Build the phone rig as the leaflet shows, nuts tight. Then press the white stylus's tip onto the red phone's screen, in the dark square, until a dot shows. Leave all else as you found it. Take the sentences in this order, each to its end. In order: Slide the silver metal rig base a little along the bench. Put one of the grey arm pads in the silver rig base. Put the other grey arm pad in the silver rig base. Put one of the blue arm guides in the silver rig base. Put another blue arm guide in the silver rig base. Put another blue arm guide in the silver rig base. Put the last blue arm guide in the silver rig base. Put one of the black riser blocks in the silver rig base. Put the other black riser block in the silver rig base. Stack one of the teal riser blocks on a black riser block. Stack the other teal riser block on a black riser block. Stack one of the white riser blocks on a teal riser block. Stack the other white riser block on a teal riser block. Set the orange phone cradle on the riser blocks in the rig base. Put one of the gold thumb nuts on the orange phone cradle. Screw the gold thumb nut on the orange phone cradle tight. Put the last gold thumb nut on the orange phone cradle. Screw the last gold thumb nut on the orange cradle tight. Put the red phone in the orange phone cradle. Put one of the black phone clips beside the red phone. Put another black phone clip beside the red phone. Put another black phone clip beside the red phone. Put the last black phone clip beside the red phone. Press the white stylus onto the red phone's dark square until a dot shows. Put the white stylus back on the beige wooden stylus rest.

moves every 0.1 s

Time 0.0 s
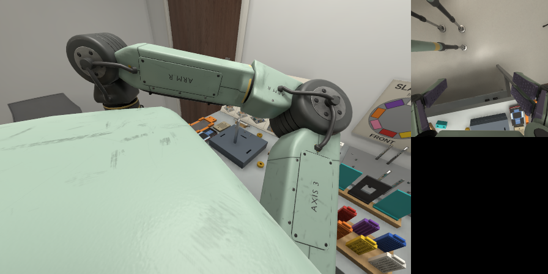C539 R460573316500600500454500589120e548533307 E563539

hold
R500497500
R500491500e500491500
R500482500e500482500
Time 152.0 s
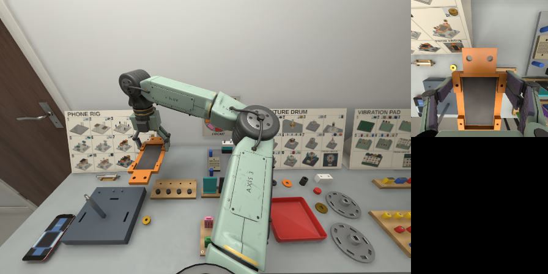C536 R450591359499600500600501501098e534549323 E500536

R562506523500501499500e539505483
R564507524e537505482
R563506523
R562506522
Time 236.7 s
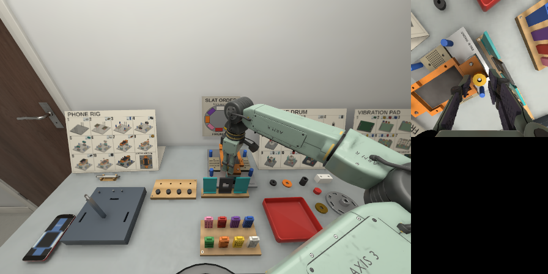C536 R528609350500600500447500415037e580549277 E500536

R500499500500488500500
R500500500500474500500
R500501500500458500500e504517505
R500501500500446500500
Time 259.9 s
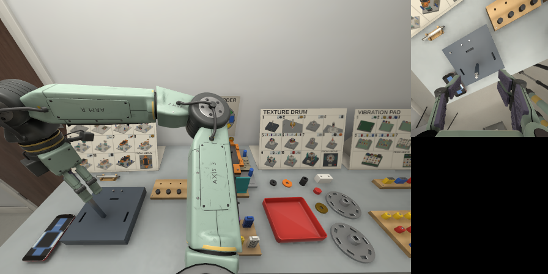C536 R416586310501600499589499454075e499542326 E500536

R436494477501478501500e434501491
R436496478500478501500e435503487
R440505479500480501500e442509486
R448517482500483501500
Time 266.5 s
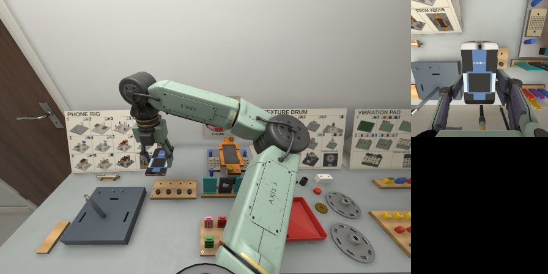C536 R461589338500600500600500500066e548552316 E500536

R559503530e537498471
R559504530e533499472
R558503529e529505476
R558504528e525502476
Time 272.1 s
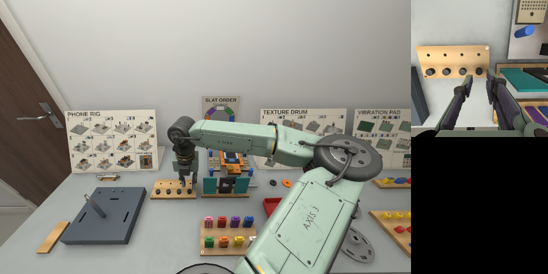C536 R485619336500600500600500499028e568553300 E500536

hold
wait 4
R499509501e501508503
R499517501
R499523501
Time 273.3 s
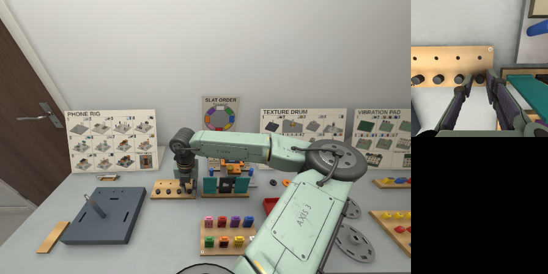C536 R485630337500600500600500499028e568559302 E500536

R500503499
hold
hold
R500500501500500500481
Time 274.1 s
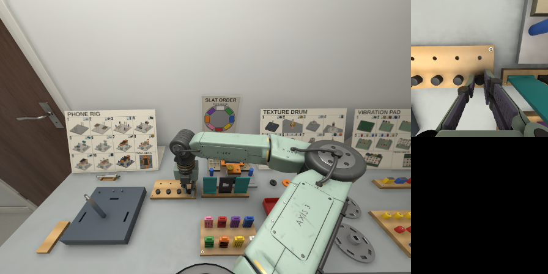C536 R485631337500600500600500499017e568559302 E500536

hold
hold
hold
hold
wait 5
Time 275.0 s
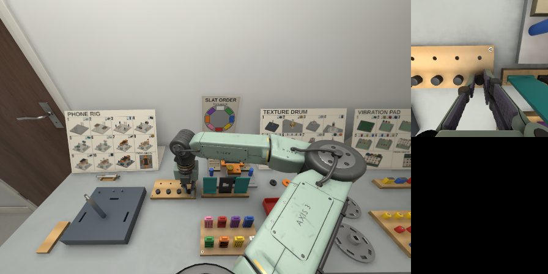C536 R485630337500600500600500499017e568559302 E500536

R500498500
R500490500
R500480500
R501468501
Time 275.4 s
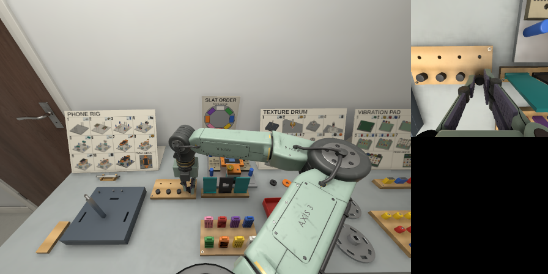C536 R485625337500600500600500499017e568557302 E500536

R502459501
R506451502
R511449505
R523456511
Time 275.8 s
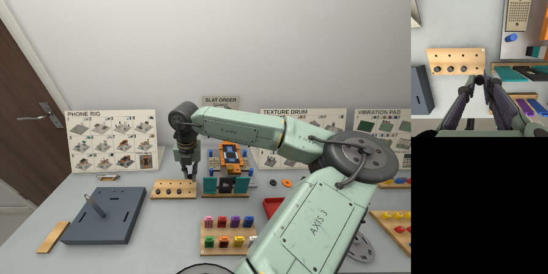C536 R488605338500600501600500499017e568550297 E500536

R534465516
R544477521e515505482
R549488523
R551497523
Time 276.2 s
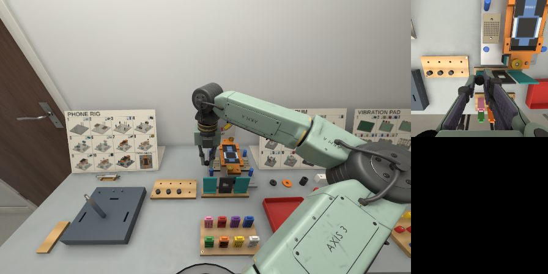C536 R506597346499600500600501499017e574550290 E500536

R552499523
R552499523
R551499523
R551501524
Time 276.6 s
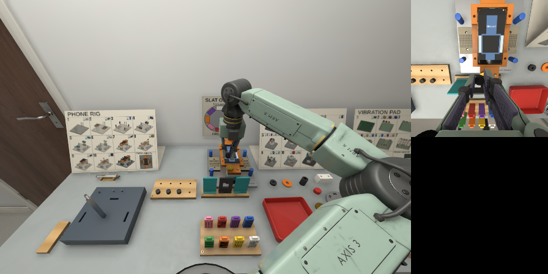C536 R527596356499600500600501499017e578554284 E500536

R548503523
R540507518
R529509513
R516513508
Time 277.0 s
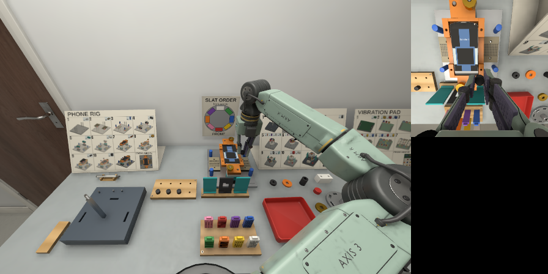C536 R542599363499600500600500499017e580557283 E500536

R505514503
R500511500
hold
hold
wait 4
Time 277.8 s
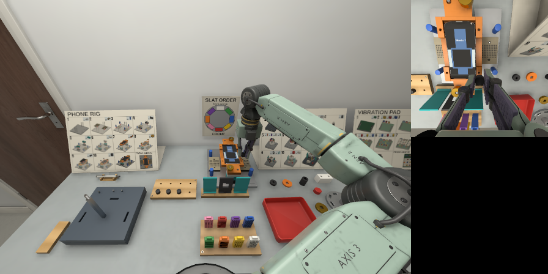C536 R543603363500600500600500499017e581559283 E500536

R499507501
R499513502
R499516501
R499512500
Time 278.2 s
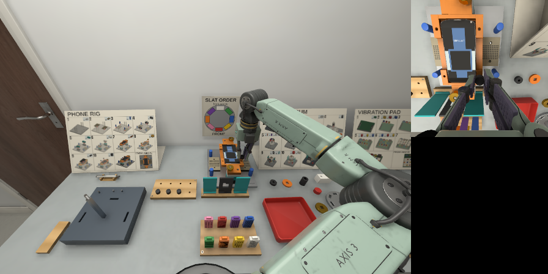C536 R542607363500600500600500499017e581561283 E500536

R499511500
R500510501
R500510501
R500511501
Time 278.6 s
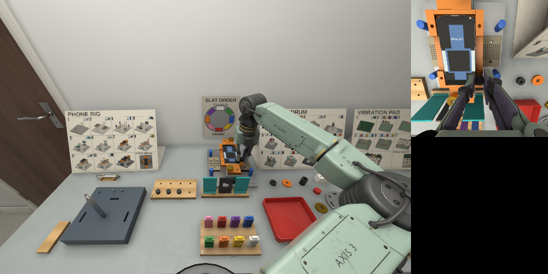C536 R542611363500600500600500499017e582562283 E500536

R500510501
hold
R500505501
R500503501
R500501501
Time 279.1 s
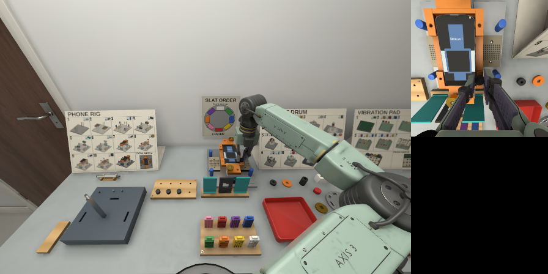C536 R542611363500600500600500499017e582563283 E500536

R500500501
R500499501
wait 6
R500499501500500500514
R500499501500500500510
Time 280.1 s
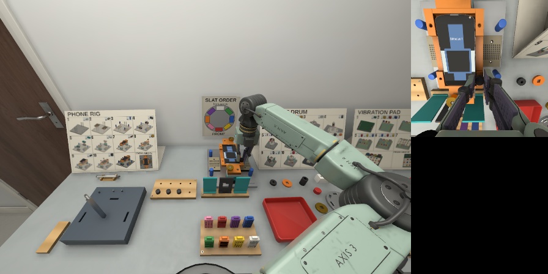C536 R542611363500600500600500499019e582562283 E500536

hold
hold
hold
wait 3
R499491500
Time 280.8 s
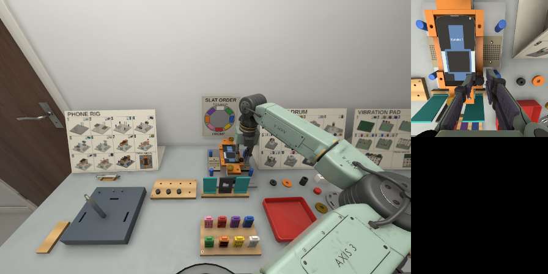C536 R542610363500600500600500499027e582562283 E500536

R496483498500500500504
R483481493
R468486487
R456491483
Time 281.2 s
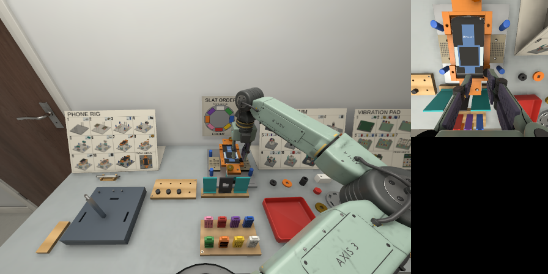C536 R536604361500600500600500499031e580558284 E500536

R452495481500500500497e494495509
R450498481
R449499480
R450499481
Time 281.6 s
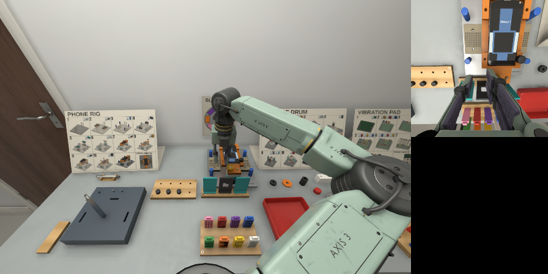C536 R515603353501600500600499499028e577556288 E500536

R450499480
R450499480
R450500480
R451502480
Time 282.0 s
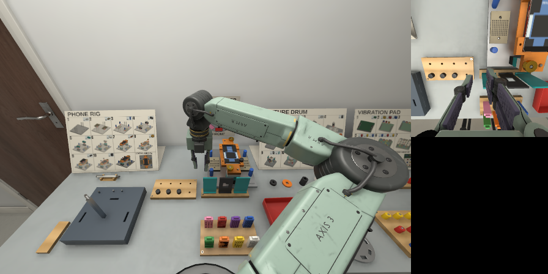C536 R495602345501600500600499499028e570551296 E500536

R452507480
R457516482
R464524486
R478529492
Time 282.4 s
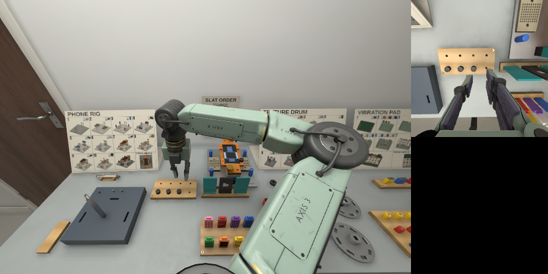C536 R477608338501600500600499499028e561549305 E500536

R489530496
R497525499e501514506
R499518499
R500509500
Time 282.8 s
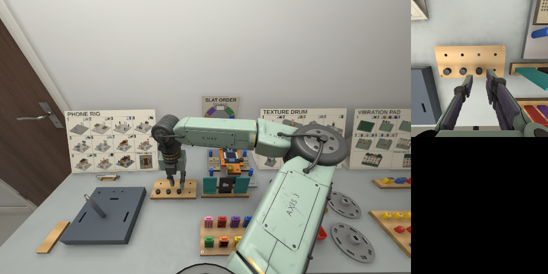C536 R474618336500600500600500499028e560553308 E500536

hold
hold
hold
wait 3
R500508500
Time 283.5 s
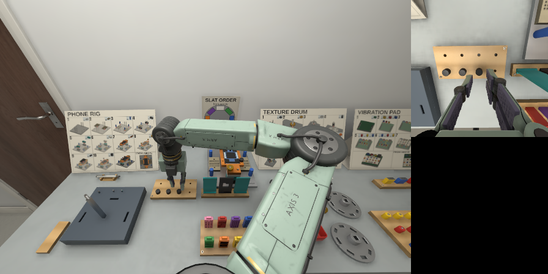C536 R474619337500600500600500499028e560553308 E500536

R499516500
R499521500
R499521500
R500517500
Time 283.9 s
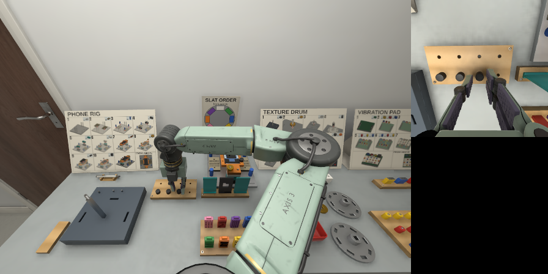C536 R474626337500600500600500499028e560556310 E500536

R500513500
R501507500
hold
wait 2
R500500500500500500482
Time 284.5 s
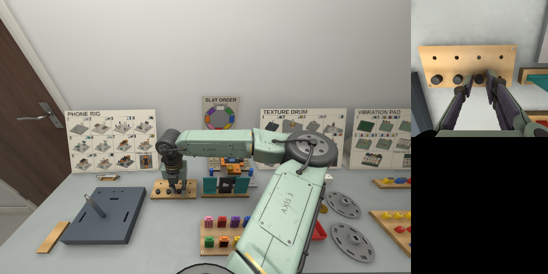C536 R474630337500600500600500499028e560558310 E500536

hold
hold
hold
hold
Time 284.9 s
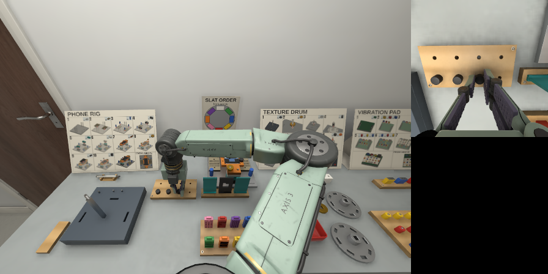C536 R474630337500600500600500499017e560558310 E500536

hold
R500500500500500500493
hold
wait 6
R500495500
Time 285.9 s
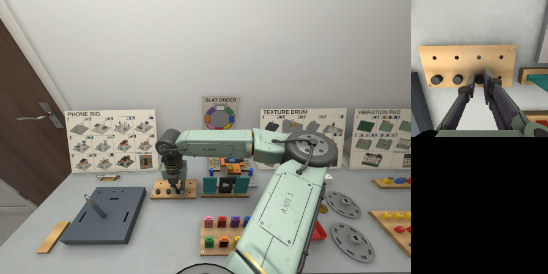C536 R474630337500600500600500499016e560558310 E500536

R500486500
R506478505
R517476513
R529477523
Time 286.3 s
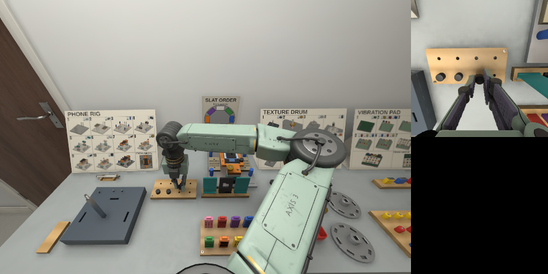C536 R477623339500600500600500499016e562555307 E500536

R539478531
R545479535
R547480535
R549481536
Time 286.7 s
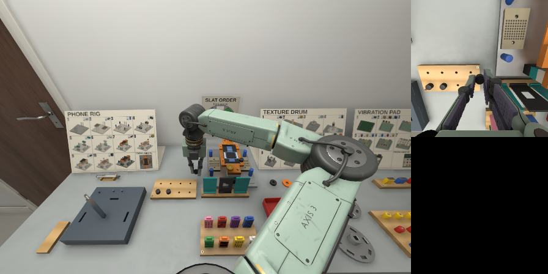C536 R494614352499600500600501499016e568555300 E500536

R549482537e508502491
R548483537e506505495
R548483537e502502498
R547484536
